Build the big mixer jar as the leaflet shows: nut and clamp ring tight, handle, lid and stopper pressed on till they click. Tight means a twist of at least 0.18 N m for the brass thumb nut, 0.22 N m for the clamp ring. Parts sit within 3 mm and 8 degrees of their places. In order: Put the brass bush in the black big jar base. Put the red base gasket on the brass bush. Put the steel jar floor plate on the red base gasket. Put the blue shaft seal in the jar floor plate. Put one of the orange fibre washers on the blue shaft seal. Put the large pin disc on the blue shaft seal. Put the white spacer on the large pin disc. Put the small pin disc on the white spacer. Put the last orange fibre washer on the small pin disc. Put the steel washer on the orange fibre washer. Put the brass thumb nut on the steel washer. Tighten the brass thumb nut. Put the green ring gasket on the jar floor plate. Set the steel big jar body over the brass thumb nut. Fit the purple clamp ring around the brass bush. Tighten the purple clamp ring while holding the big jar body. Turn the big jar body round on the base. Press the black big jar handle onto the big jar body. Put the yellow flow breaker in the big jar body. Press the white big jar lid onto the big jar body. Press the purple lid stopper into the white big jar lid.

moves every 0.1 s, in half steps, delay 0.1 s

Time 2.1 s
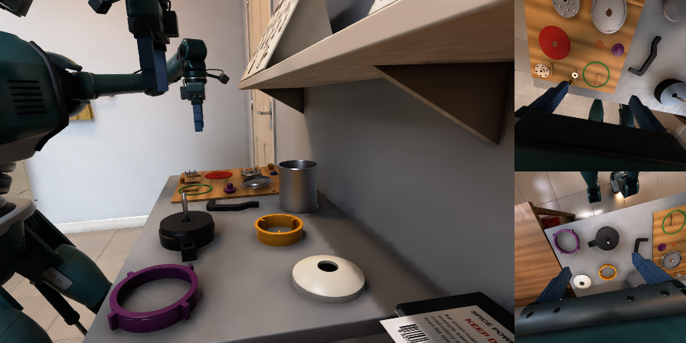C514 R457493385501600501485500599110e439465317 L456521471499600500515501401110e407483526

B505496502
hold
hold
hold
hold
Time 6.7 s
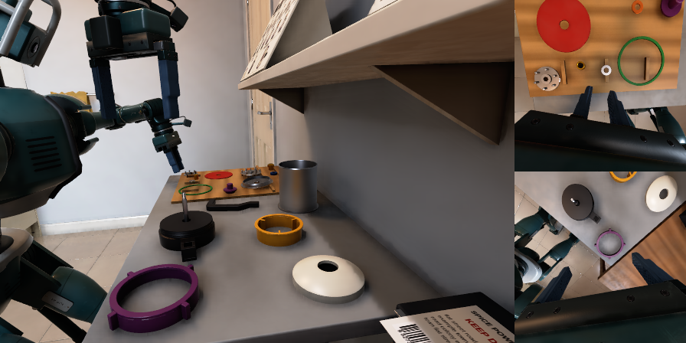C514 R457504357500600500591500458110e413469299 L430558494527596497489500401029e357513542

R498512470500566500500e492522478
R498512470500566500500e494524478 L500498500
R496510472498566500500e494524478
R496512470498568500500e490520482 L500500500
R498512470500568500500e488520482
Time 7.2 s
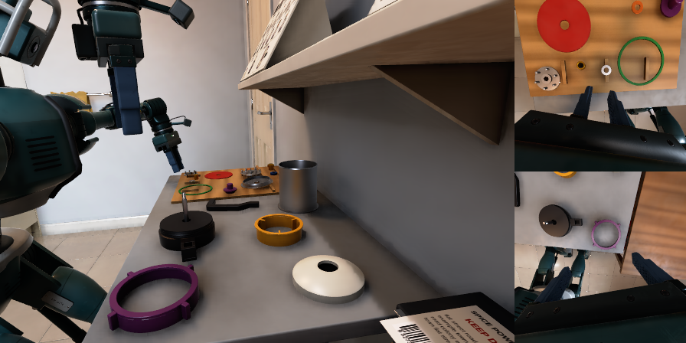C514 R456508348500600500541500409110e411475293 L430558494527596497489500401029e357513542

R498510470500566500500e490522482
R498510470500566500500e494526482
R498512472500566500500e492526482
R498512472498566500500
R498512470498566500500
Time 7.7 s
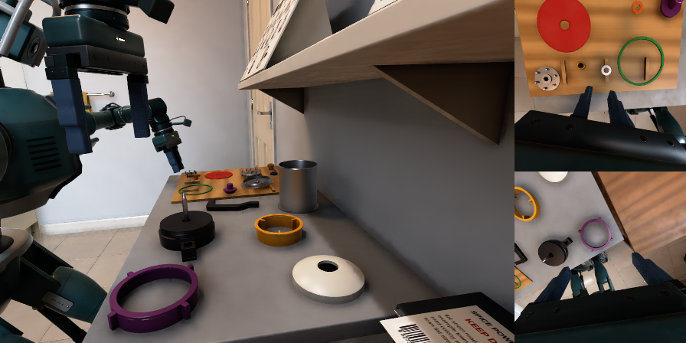C514 R455511340500600501484501401110e408482288 L430558494527596497489500401029e357513542

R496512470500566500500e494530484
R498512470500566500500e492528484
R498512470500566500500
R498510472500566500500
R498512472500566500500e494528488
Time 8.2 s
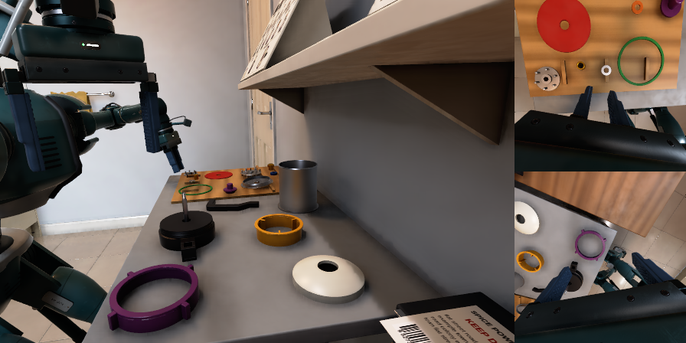C514 R455514331501600501423501436110e405488283 L430558494527596497489500401029e357513542

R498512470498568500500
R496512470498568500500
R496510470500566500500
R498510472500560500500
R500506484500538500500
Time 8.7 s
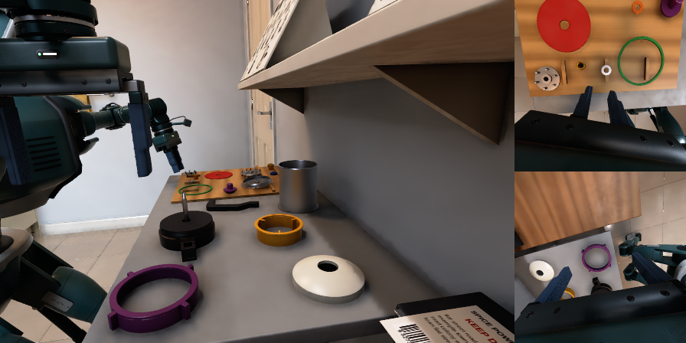C514 R454517323501600501400501495110e402496280 L430558494527596497489500401029e357513542

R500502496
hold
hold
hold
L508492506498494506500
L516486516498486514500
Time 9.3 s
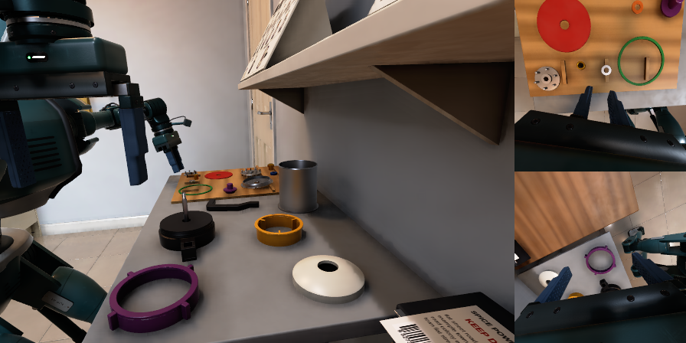C514 R454518322501600501400501506110e401497280 L430558494527596497489500401029e357513542

L528492526500482520500
L538502534500480524500
L540500536500478524500
L536496532500480520500
L526506522500484516500
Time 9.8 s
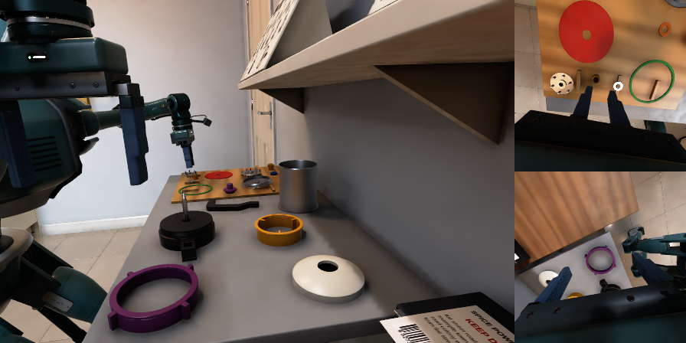C514 R454518322501600500400501506110e401497280 L439556502507600499508499400029e370512542

L512520512500488512500
L504516506
hold
L500500500500500500500
hold
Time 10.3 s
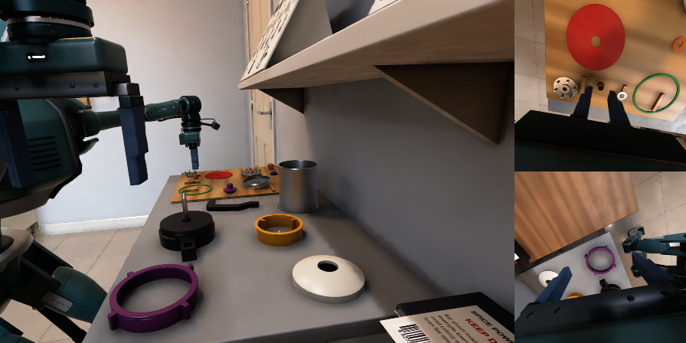C514 R454518322501600500400501506110e401497280 L441559505499600500515500401029e376513541

hold
hold
L498518498
L496534496
L498536496
L500526498
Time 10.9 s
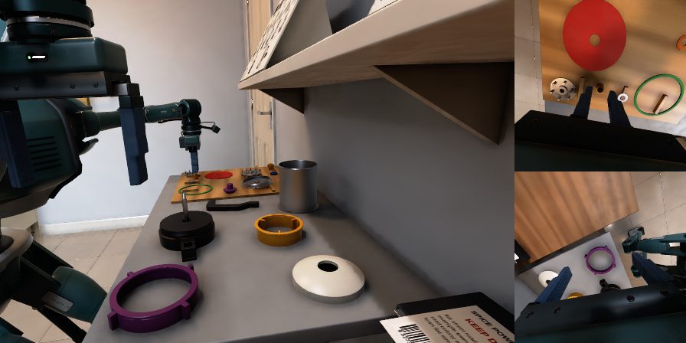C514 R454518322501600500400501506110e401497280 L441563504499600499515500401029e376514541

L500514500
hold
hold
L500500500500500500471
hold
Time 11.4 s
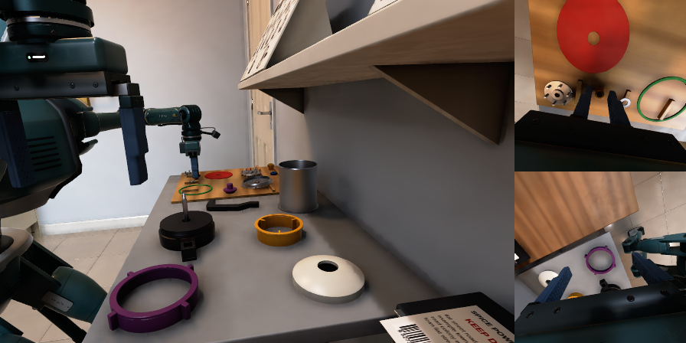C514 R454518322501600500400501506110e401497280 L441566504499600499515500401029e376514541

hold
hold
hold
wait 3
L500478498500502500500
L500456494500506500500
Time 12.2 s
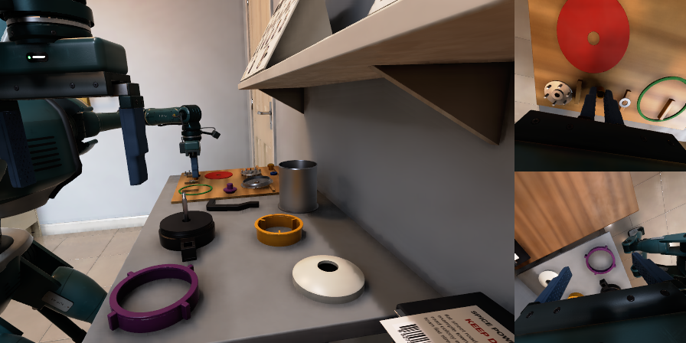C514 R454518322501600500400501506110e401497280 L441566504499600499515500401015e376514541

L504456476500512500500
L508468452500516502500
L512476426500518502500
L514480408500520500500e568484476
L516484398500518500500
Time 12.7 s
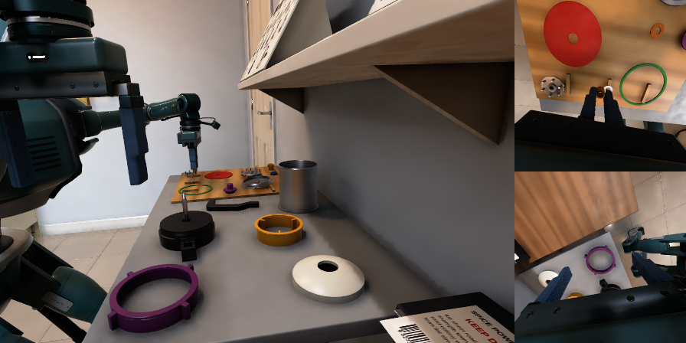C514 R454518322501600500400501506110e401497280 L443557494499600500503500400015e384512538

L518488394500518500500
L518488392498518500500
L518486390498518500500
L518484392500518498500e580484436
L516482392500518498500e574478430
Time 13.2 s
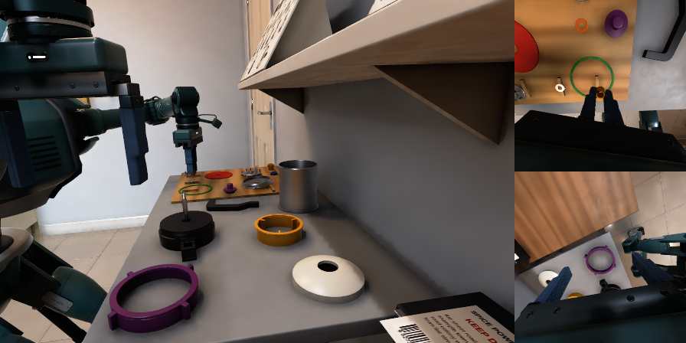C514 R454518322501600500400501506110e401497280 L447553464498600500485500401015e407509526

L516480392498518500500e568476424
L518478394498518500500e564482416
L518474396498520500500e556482414
L516472396498518500500
L516470396500516498500
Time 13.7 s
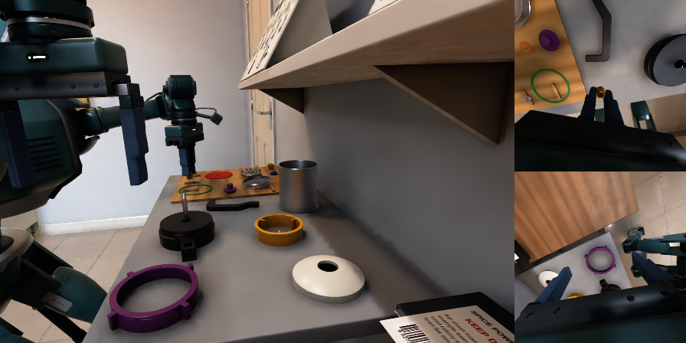C514 R454518322501600500400501506110e401497280 L452547435499600500468500405015e426503504

L516470396500518498500
L516470398498518500500
L516472402498516500500
L514482414500516498500
L512492430500518498500
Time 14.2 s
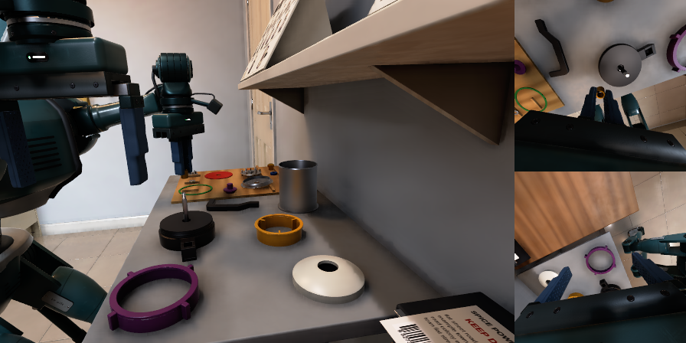C514 R454518322501600500400501506110e401497280 L457538406498600500453499412015e435497476

L510508452498516498500
L506520472498514498500
L502516488
L500506496500502500500
hold
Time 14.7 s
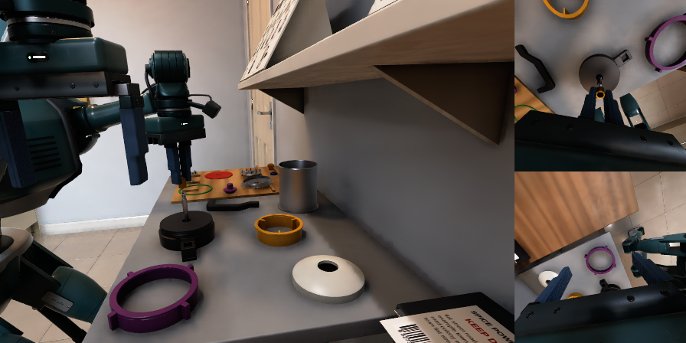C514 R454518322501600500400501506110e401497280 L459540394500600500442500419015e436498464

hold
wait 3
L502502502
L502504504
L500506504
L498508502
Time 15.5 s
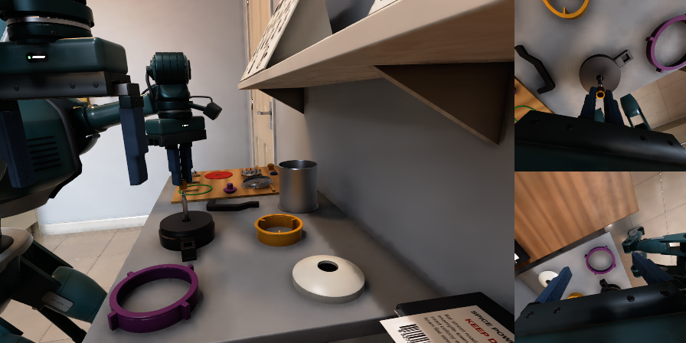C514 R454518322501600500400501506110e401497280 L459541394499600500441500419015e436498464

L500510500
L500512500
L500512500
L500510500
L500510500
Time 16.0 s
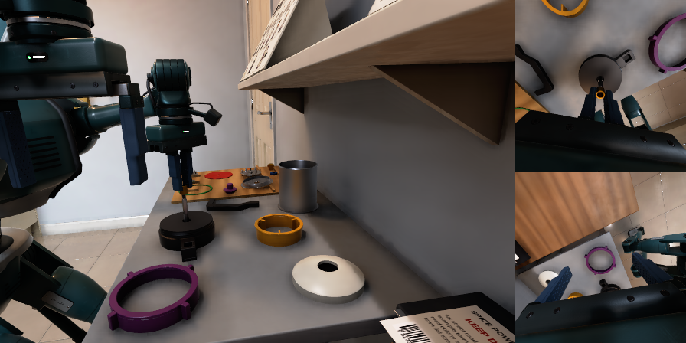C514 R454518322501600500400501506110e401497280 L459544395499600500441500419015e436500465

L500512500
L500512500
L500512500
L500510500
L500510500
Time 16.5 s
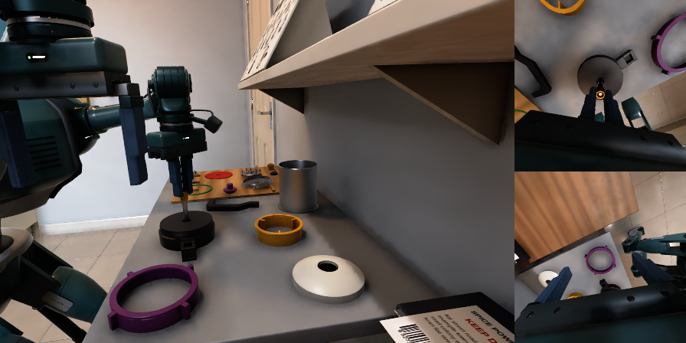C514 R454518322501600500400501506110e401497280 L459547395499600500441500419015e436501465

L500510500
L500512500
L500512500
L500510500
L500510500
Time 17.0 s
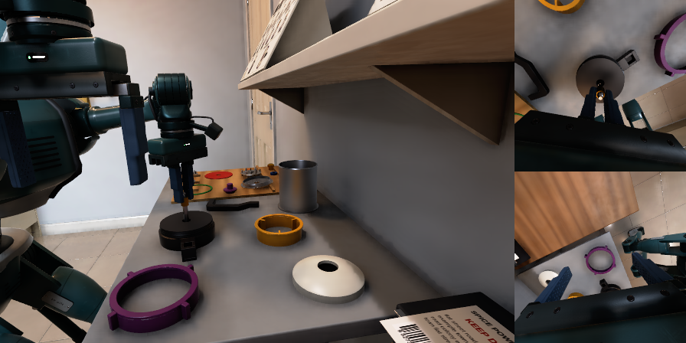C514 R454518322501600500400501506110e401497280 L459550395499600500441500419015e437503466

L500512500
L500512500
L500510500
L500510500
L500512500
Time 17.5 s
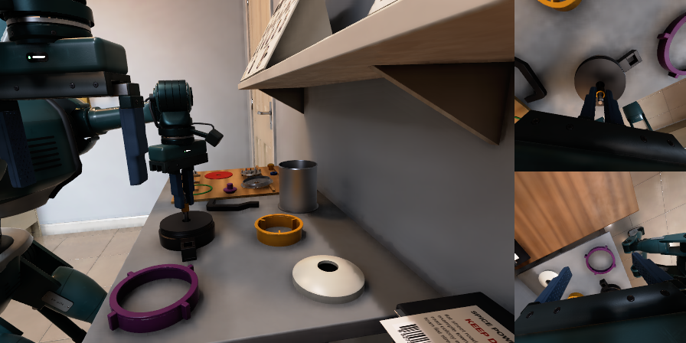C514 R454518322501600500400501506110e401497280 L459553394499600500441500419015e437505466

L500512500
L500510500
L500510500
L500512500
L500512502
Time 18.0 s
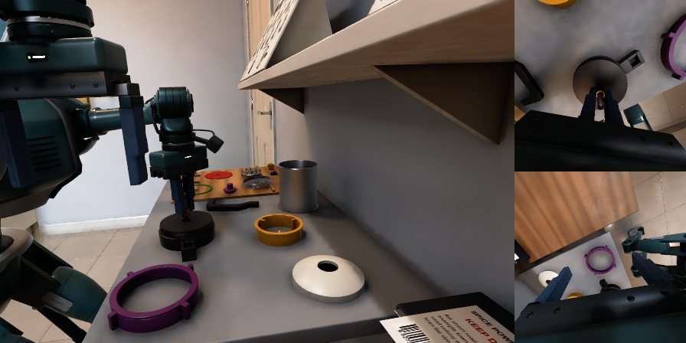C514 R454518322501600500400501506110e401497280 L459556394499600500441500419015e437506466

L500510502
L500510500
L500512500
L500512500
L500512500
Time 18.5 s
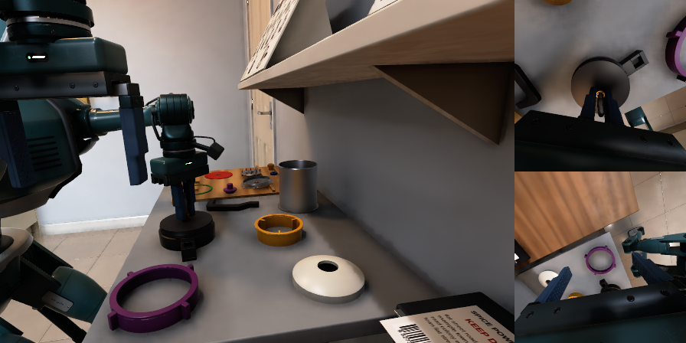C514 R454518322501600500400501506110e401497280 L459559395499600500441500419015e437508466

L500510500
L500508500
hold
hold
L500500500
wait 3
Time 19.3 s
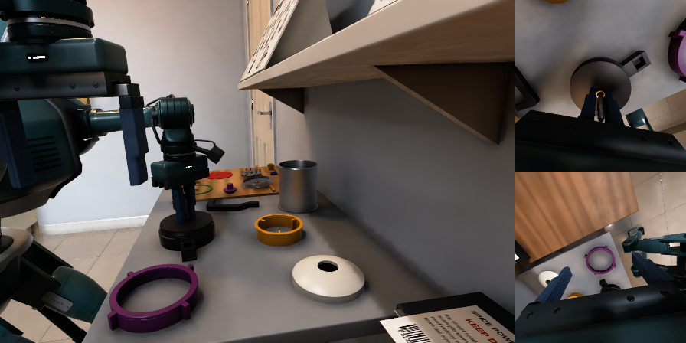C514 R454518322501600500400501506110e401497280 L459561395499600500441500419015e437509466

L500500500500500500515
L500500500500500500509
hold
hold
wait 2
L500472500
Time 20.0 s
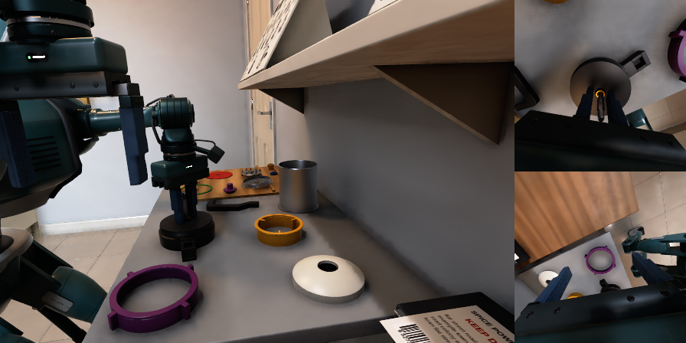C514 R454518322501600500400501506110e401497280 L459561395499600500441500419024e437509466

L500444500
L500432500
L500434502
L500448514500492500500
L498466530500482500500
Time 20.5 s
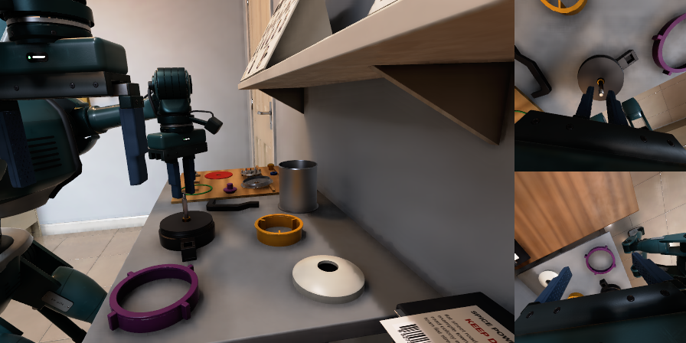C514 R454518322501600500400501506110e401497280 L459547395499600500442500419024e437502466

L500484554500478500500
L502496576500476500540
L502506594500476502540
L502512606500478502540
L502516610500478500540
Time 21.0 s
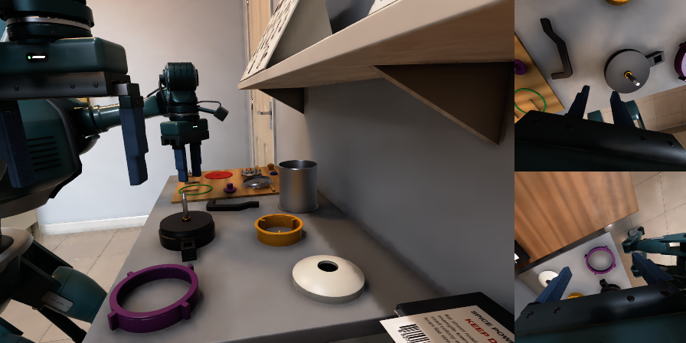C514 R454518322501600501400501506110e401497280 L459544415499600500461499408043e434500482

L502518610500478500540
L500518610500478502540
L502520610500478502540
L502520608502476500535
L502518608502474500500
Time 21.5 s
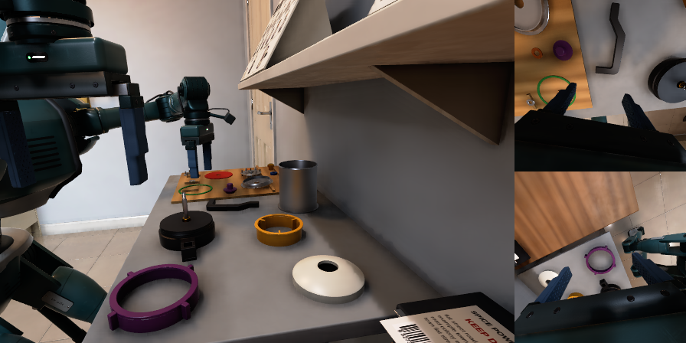C514 R454518322501600501400501506110e401497280 L459548443499600499480499402084e424505508

L502516610502474502500e442506566
L500516610502476502500
L502514610500476500500
L502514610500476500500
L502514610502478500500
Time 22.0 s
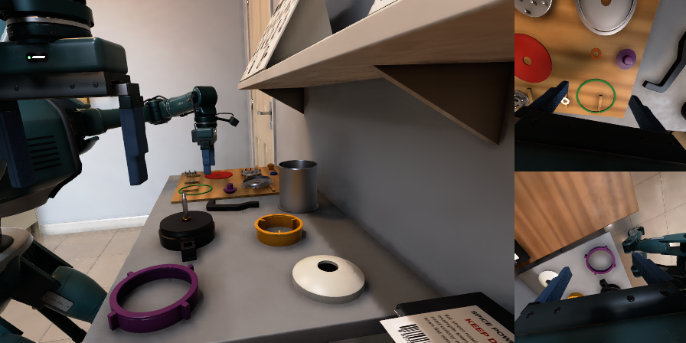C514 R454518322501600501400501506110e401497279 L460553476499600499506499400110e407509526

L500514610502478500500
L502516608502478500500
L502516602502478500500
L500520588502478500500
L500526572500478500500
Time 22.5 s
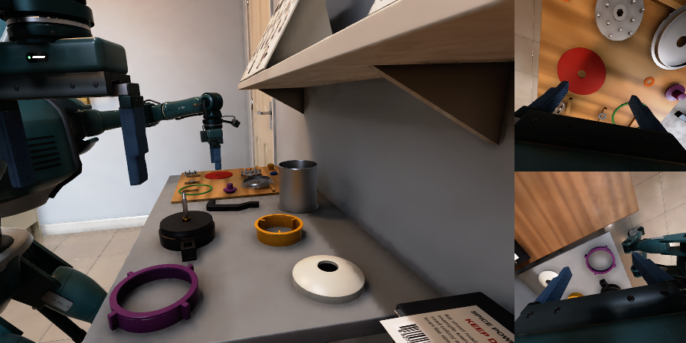C514 R454518322501600501400501506110e401497279 L460558506499600500528500404110e393512535

L500532546500480500500
L500534522502486500500
L500522508502492500500
hold
L500500500
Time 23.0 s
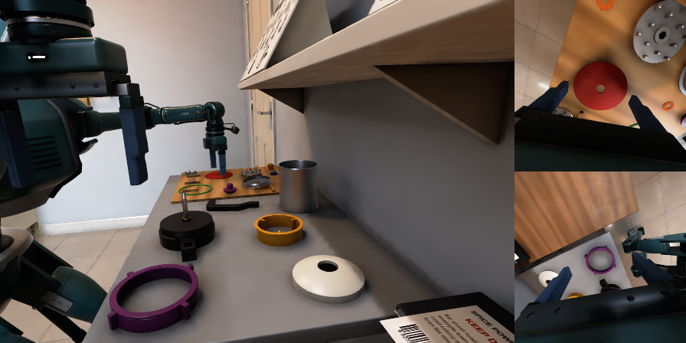C514 R454518322501600501400501506110e401497279 L460565514499600500540500408110e389514537

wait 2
L500512500
L500522498e500500502
L500522498
L500514498
L500510500
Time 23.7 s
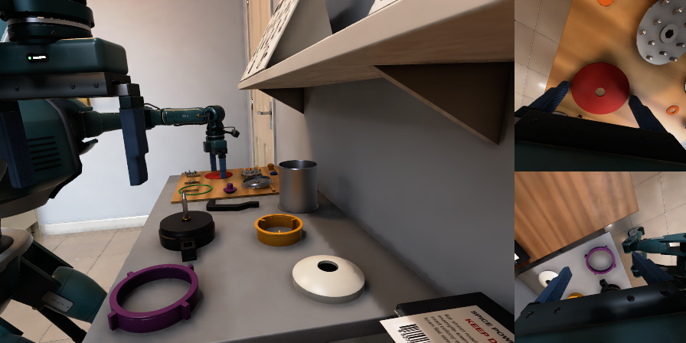C514 R454518322501600500400501506110e401497280 L460568514499600500540500408110e389515537

hold
hold
L500502502500500500460
L500502502500500500460
L500502500500500500460
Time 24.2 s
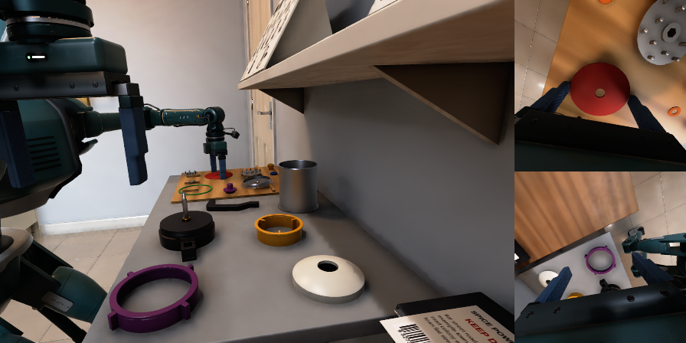C514 R454518322501600500400501506110e401497280 L460569514499600500540500408103e389515537

L500504500500500500490
L500504500500500500490
L500504500500500500490
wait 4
L500482496500504500500
L500462486500512500500
L500456462500518500500
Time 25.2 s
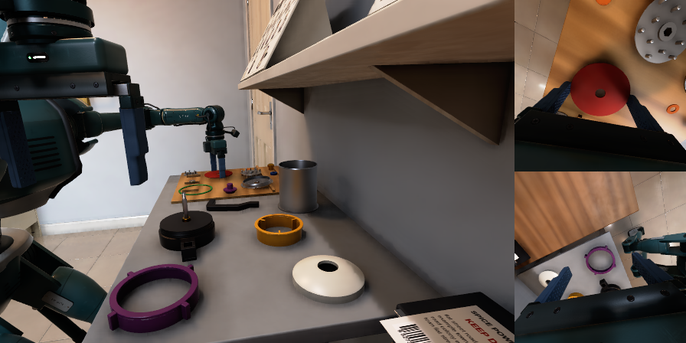C514 R454518322501600500400501506110e401497280 L460568514499600500539500408102e389515537

L500464438500522500500
L500472416500524500500
L500474398500524500500
L500478388498522500500e550484472
L498482386498522502500
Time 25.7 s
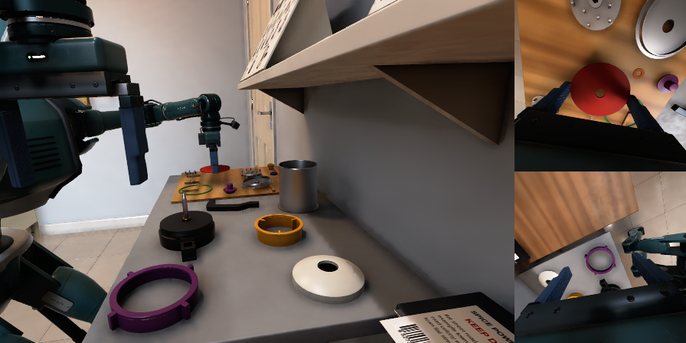C514 R454518322501600500400501506110e401497280 L460557492500600500517501401102e396512533

L498482388500524500500
L498480388500524500500
L500480388498524500500
L500480388498526500500
L498478388500526500500
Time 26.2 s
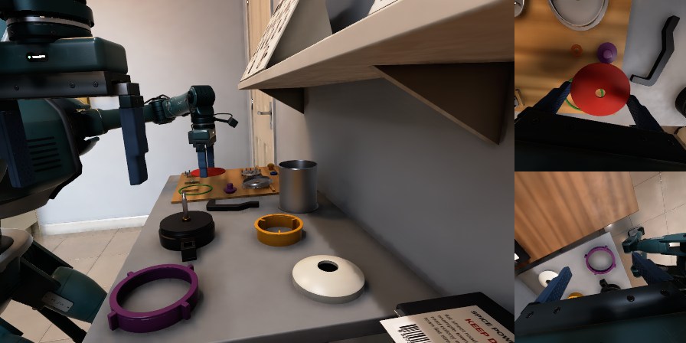C514 R454518322501600500400501506110e401497280 L459552461499600500494500400102e413508521

L498476388500526500500
L498474388498524500500
L500474390498524500500e546474416
L500474390500524498500
L498474390500522498500
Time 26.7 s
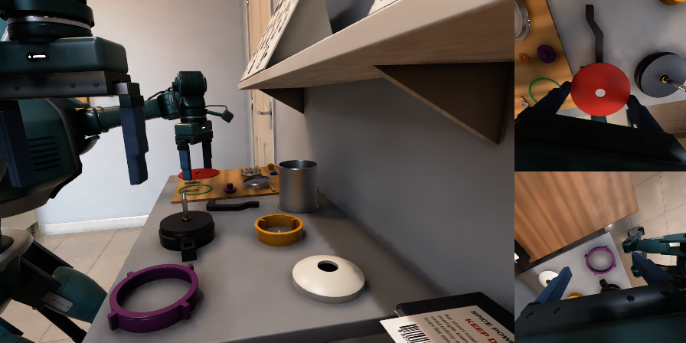C514 R454518322501600500400501506110e401497280 L459546432499600500472500404102e428503499

L498474392498522500500
L498478394498522500500
L500486406500522500500
L500494422500522498500
L500510446498520498500
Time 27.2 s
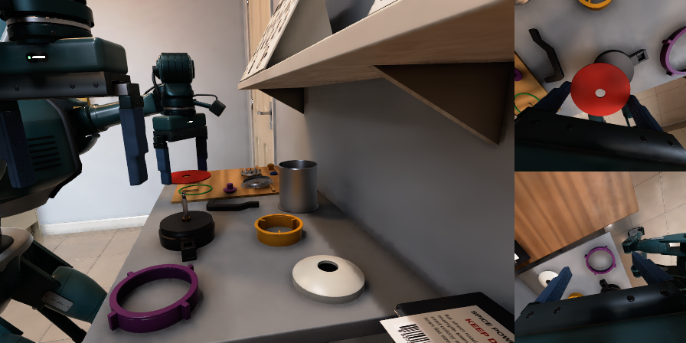C514 R454518322501600500400501506110e401497280 L459540401499600501450500413102e435498473

L500522468498518500500
L500518486500512500500
L500506496
hold
hold
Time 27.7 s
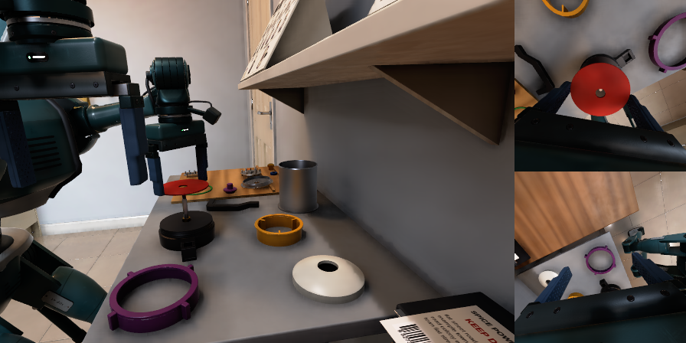C514 R454518322501600500400501506110e401497280 L459543395500600501441500419102e436500465

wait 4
L500504500
L500508498
L500510500
L500510500
L500510500
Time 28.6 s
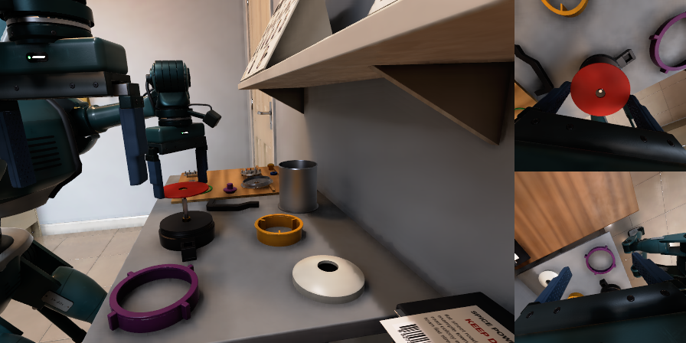C514 R454518322501600501400501506110e401497279 L459544395500600501441501419102e436500465

L500512500
L500512500
L500512500
L500510500
L500510500
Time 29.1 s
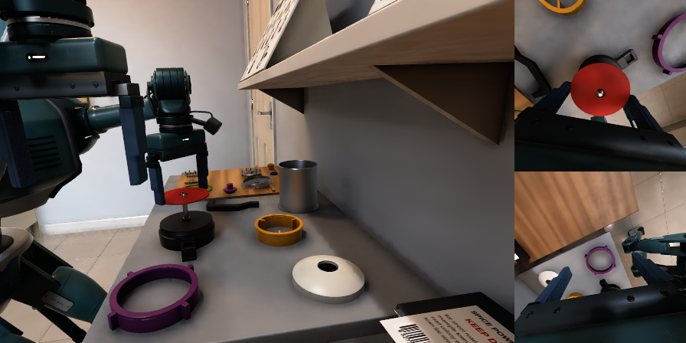C514 R454518322501600500400501506110e401497279 L459548395500600501441500419102e437502465

L500510500
L500512500
L500512500
L500510500
L500510500
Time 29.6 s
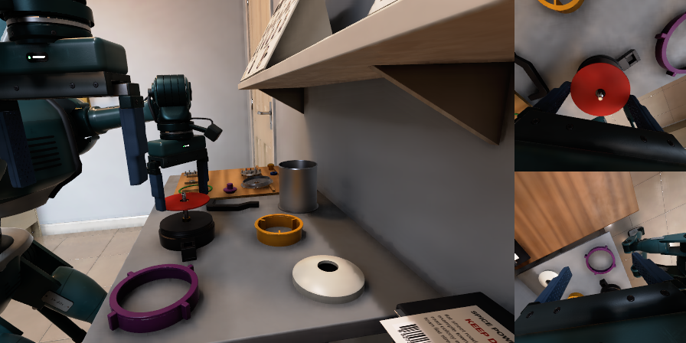C514 R454518322501600500400501506110e401497279 L459551395500600501441500419102e437504465

L500512500
L500512500
L500510500
L500510500
L500510500
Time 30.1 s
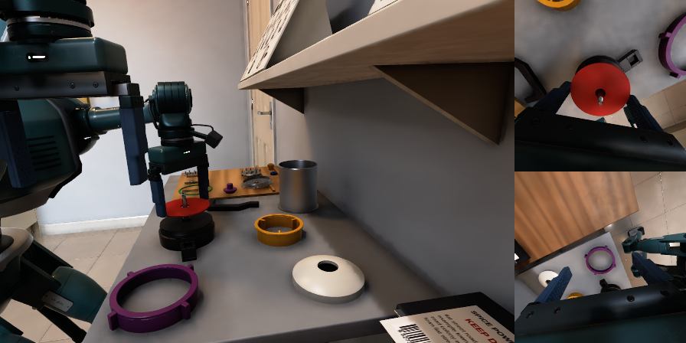C514 R454518322501600500400501506110e401497279 L459554395500600501441500419102e437505466

L500510500
L502512500
L502512500
L500510500
L500510500
